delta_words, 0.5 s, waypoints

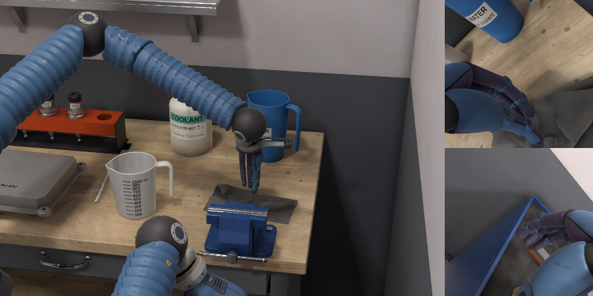R -8 927 1001, 0 100 0, 98 0 -18, 116, tips 15 -27 139, 23 111 142, 6 111 142, -11 111 137. L 73 1024 1689, 1 100 -10, 1 -10 -100, 18, tips 15 -25 144, 23 -58 142, 6 -58 142, -10 -59 137. Camera 1993, -1 47 88, 100 1 0

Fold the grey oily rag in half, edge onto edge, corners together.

R right 0 tipaway 0 L right 11 down 2 away 18 tipnear 2 ccw 20 open 1t500500500i500500500m500500500r500500500
